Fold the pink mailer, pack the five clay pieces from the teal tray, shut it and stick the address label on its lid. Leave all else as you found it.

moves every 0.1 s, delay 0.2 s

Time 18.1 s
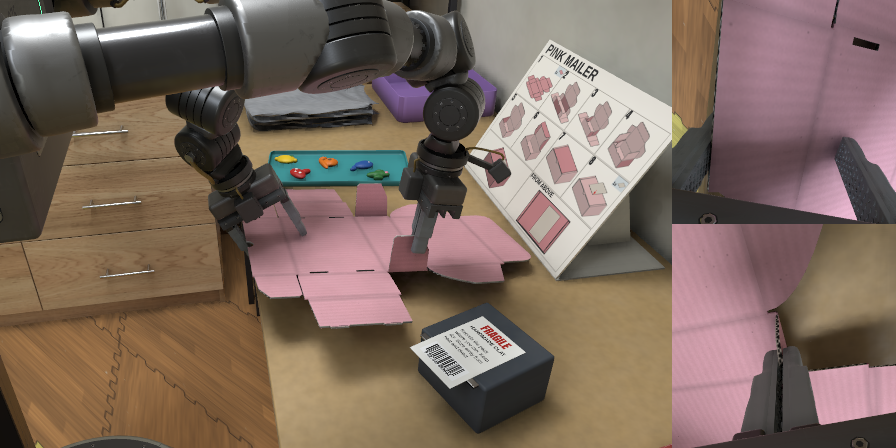C532 R529628437484599496519500402002e499538397 L476641460542590509588457518081e476539490

R499501501500499501506 L501500500500500499497
hold
R498500500
hold
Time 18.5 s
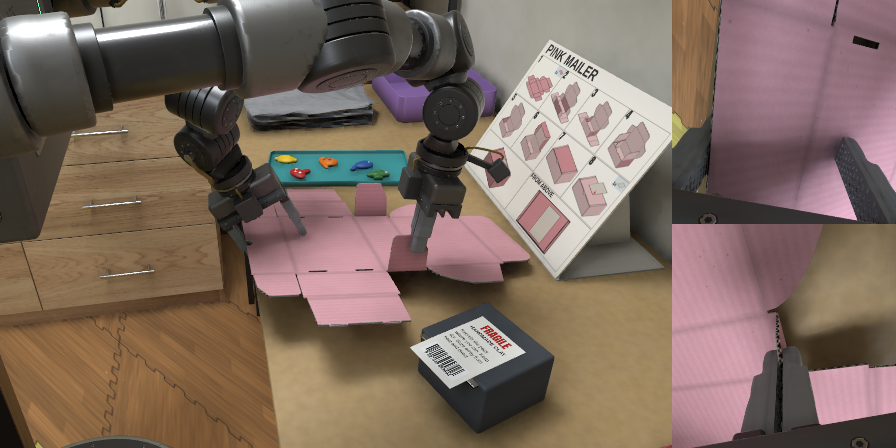C532 R529627437484599497519500402002e499538397 L476641460543590509588456518081e476539490

R498500499500500501506 L500500500500500500497
R499500500
L500501500500500500497
hold
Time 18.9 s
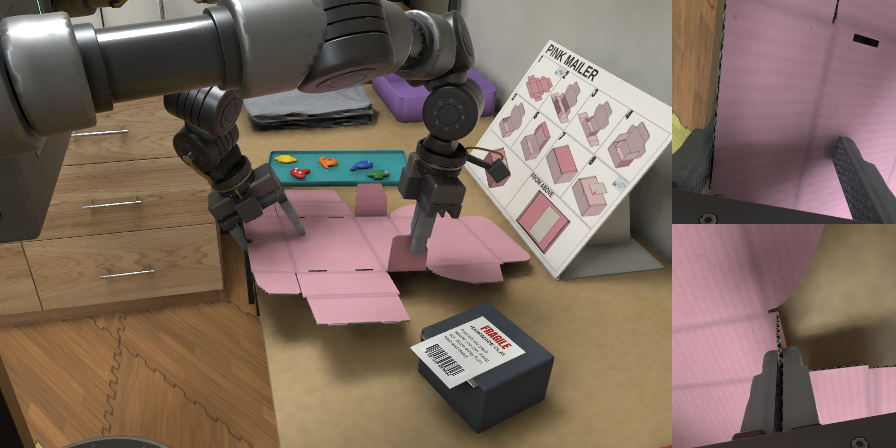C532 R528627437484599496519500402002e499538397 L476640460543590509588456518076e476539489

L500500500500500501497
hold
L500500500500500501497
hold
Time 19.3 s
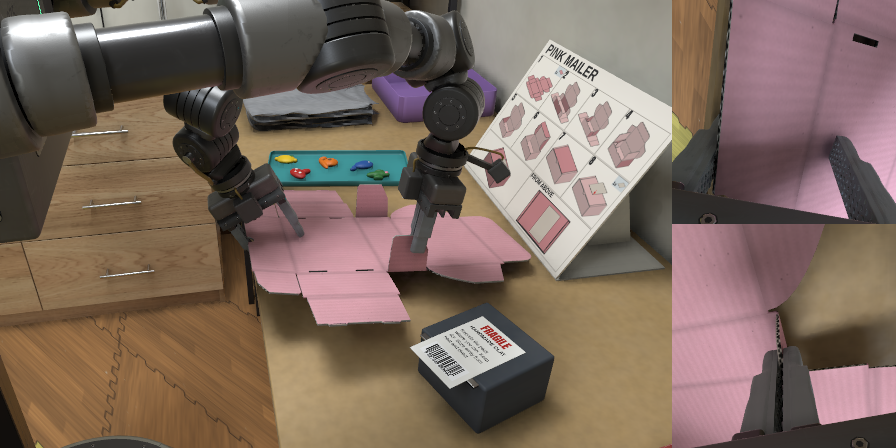C532 R529627437483599496519499402002e498539397 L476641460543590509588456518071e476539489

L500501500500501500497
hold
L500500500500500500497
L500500500500500501500
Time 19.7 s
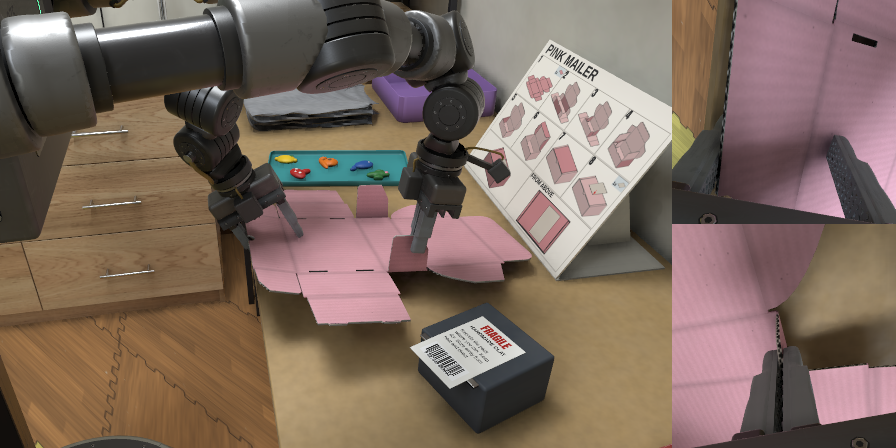C532 R529627437484599496519499402002e498539397 L476641460543590508588456518067e476539489

L500500500500500501497
hold
L500501500500500501497
hold
